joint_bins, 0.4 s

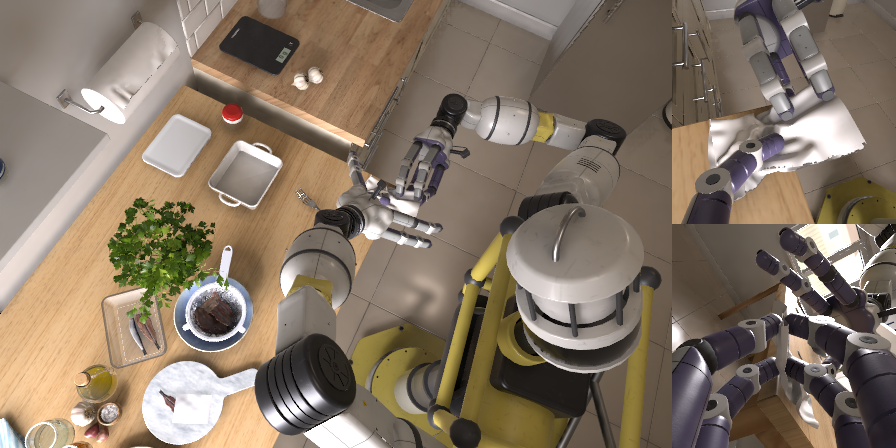R joints 128 122 -140 123 154 -73 -67, 343 -413 29, 11 99 -4, 44 -1 90, 0, tips 29 -13 236, 29 12 236, -29 9 236, -29 -15 236. L joints 124 -9 -126 100 -140 -26 -21, 392 -373 45, -36 -75 -56, -91 41 4, 202, tips 29 158 208, 29 -164 206, -29 -11 236, -29 164 206. Torso joints 521. Camera 462 322 1295, 4 -40 -91, -93 -35 11

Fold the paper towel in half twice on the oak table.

112 113 136 126 145 135 174 0 128 128 128 128 128 128 128 128 128 128 128 128 128 128 128 128 128 128 128 255 128 128 128 128 128 128 128 128 128 128 128 128 128
